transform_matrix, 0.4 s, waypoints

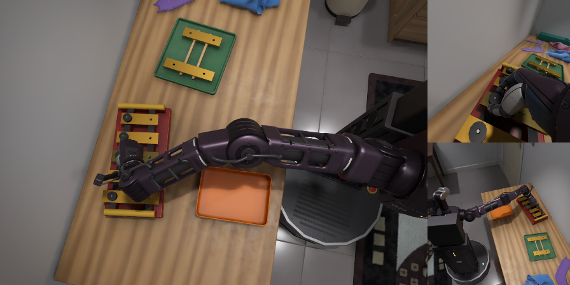R 257 -779 86, 16 -47 -87, -94 -33 0, 17, tips 13 19 104, 13 60 105, 5 37 62, -8 34 55, -18 32 48. Base. Camera 315 -458 892, -23 -10 -97, -37 93 -1
matrix: 0.289 -0.943 0.162 0.257 -0.818 -0.332 -0.470 -0.779 0.497 0.003 -0.868 0.086; gripper: 0.017; thumb: 0.013 0.019 0.104; index: 0.013 0.060 0.105; middle: 0.005 0.037 0.062; ring: -0.008 0.034 0.055; little: -0.018 0.032 0.048
base: 0.000 0.000 0.000

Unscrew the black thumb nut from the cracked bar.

matrix: 0.210 -0.971 0.116 0.259 -0.843 -0.239 -0.482 -0.778 0.496 0.003 -0.868 0.084; middle: 0.005 0.037 0.063; ring: -0.009 0.034 0.055; little: -0.018 0.033 0.050
